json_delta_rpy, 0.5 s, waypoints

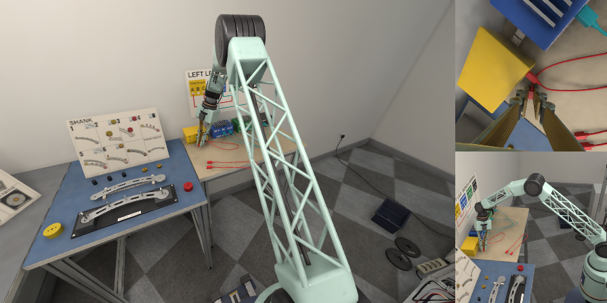R 953 -50 31, 3 30 -95, -84 -51 -19, 13. Base. Camera 60 173 614, 73 -34 -59, -42 -91 0

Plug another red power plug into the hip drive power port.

{"arm": {"position": {"x": -24.6, "y": -19.0, "z": 52.1}, "rotation": {"roll": -1.1, "pitch": 2.0, "yaw": -25.9}, "grip": 0.00}, "base": {"forward": 0.2, "left": 0.0, "turn_left": 0.0}}
